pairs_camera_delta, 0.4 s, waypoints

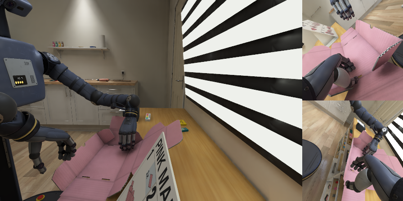R -293 184 421, 1 97 23, 30 -22 93, 45, tips 15 17 124, 21 77 125, 4 77 125, -12 77 122, -27 79 109. L -124 215 671, -2 98 22, 12 -21 97, 22, tips 15 -29 124, 21 -67 125, 4 -66 125, -12 -67 122, -28 -70 109. Base. Camera 376, 2 -98 -22

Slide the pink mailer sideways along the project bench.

R: position x=+1 y=+0 z=+0 grip=-1 thumb thumb_x=+0 thumb_y=+0 thumb_z=+0 index index_x=+0 index_y=+0 index_z=+0 ring ring_x=+0 ring_y=+0 ring_z=+0 little little_x=+0 little_y=+0 little_z=+0 | L: position x=+13 y=-6 z=+32 rotation rx=-0.1 ry=+1.7 rz=+0.5 grip=+3 thumb thumb_x=+0 thumb_y=+4 thumb_z=+0 index index_x=+1 index_y=+0 index_z=+0 middle middle_x=+0 middle_y=+0 middle_z=+0 ring ring_x=+0 ring_y=+0 ring_z=+0 little little_x=+0 little_y=+0 little_z=+0 | base forward=+0 left=+0 turn_left=+0.0
